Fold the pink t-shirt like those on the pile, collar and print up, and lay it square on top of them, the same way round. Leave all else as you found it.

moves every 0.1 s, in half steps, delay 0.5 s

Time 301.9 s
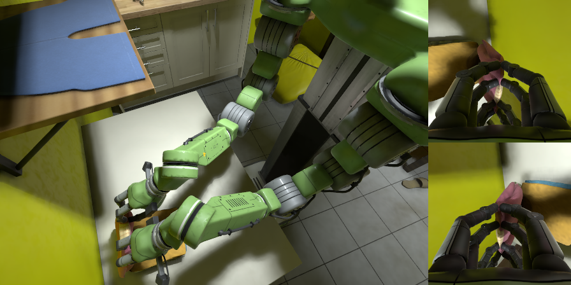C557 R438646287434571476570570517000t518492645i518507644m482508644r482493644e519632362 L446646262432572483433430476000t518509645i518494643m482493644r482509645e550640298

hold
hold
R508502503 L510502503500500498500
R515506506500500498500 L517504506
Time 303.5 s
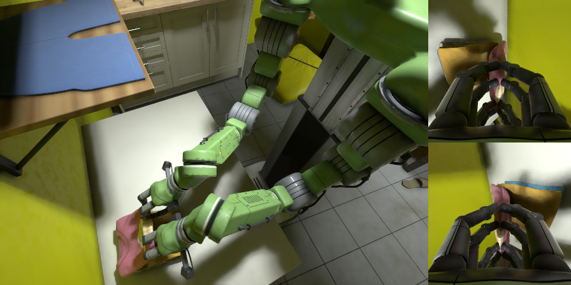C557 R453654292439576477574565519000t518492645i518507644m482508644r482493644e526637368 L460654266437576485428436475000t518509645i518494643m482493644r482509645e561645302

R527540507500500496500r500536475 L527542507502500496500
R527544507500500496500 L525540507500500496500
R525544509500500496500 L523540507500500496500
R521544510501500494500 L521542509500500496500
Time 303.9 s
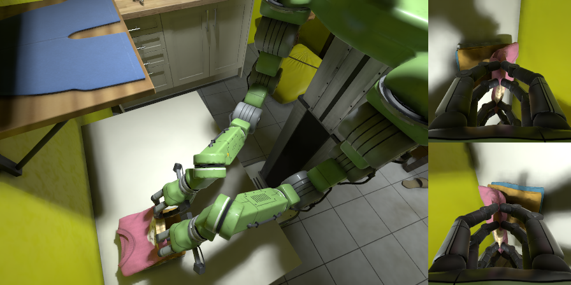C557 R460663294442578478576562520000t518492645i518507644m482508644r482493644e530641371 L467662268440578486426438474000t518509645i518494643m482493644r482509645e568648305

R517542508501500494500 L515538508501502494500
R513536506501500494500 L513534508501502494500
R510528503 L509526505502500496500
R505518505502500496500 L505518505502500496500
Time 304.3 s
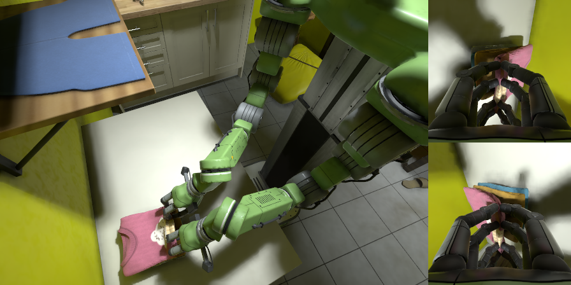C557 R465672295444580479578560520000t518492645i518507644m482509644r482493644e532644374 L472671269442580487424441473000t518509645i518494643m482493644r482509645e573650308

R504510504 L504510504500500498500
Le502488500
hold
hold
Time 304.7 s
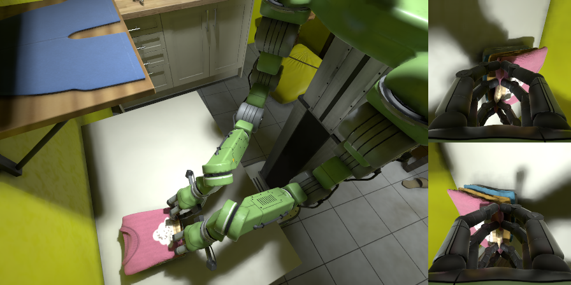C557 R468679296447582479580557521000t518492645i518507644m482509644r482493644e534646376 L475679271445582488422443473000t518509645i518494643m482493644r482509645e576652309

hold
R504508502 L504506502
R505510505 L508508503
R509512505 L510510503
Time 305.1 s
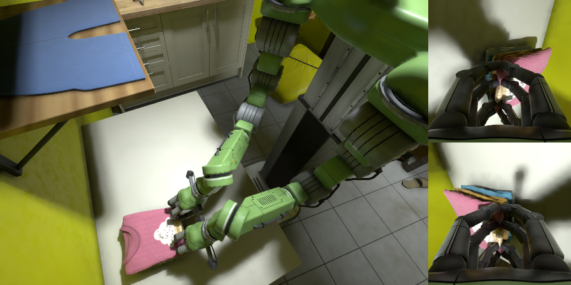C557 R468680296447583480580556521000t518492645i518508644m482508644r482493644e533646376 L475679271445583488422444473000t518509645i518494643m482493644r482509645e576651309

R509512507 L510510503
R507512505 L508510503
hold
R500510502
hold
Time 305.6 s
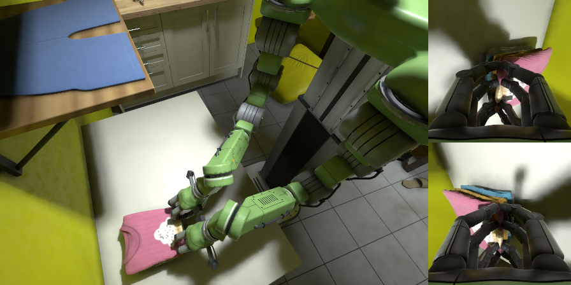C557 R468680296447582480580556521000t518492645i518508644m482508644r482492644e534646376 L476680271445582488422444473000t518509645i518494643m482493644r482509645e577651309

hold
Rt500520488i500471481m500470481r500529481 Lt500480488i500527483m500529481r500470481
Rt500497498i500496496m500496496r500504496 Lt500502498i500502498m500504497r500495496
Rt500473502i500526502m500525502r500474502 Lt500527502i500472504m500474503r500525502
